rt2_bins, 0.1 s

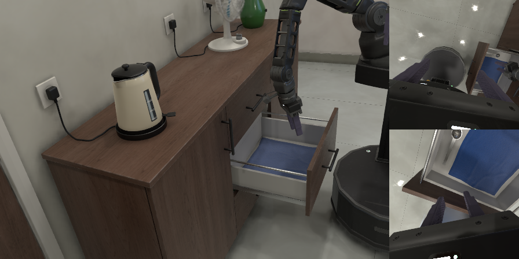R 325 -407 642, -12 20 -97, -78 -63 -3, 44. L 387 -61 1047, 0 0 -100, 0 -100 0, 110. Camera 1625 -59 1466, -72 -47 -51, -47 87 -12

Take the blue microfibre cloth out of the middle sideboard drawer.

0 128 126 109 131 131 122 161 128 128 128 128 128 128 0
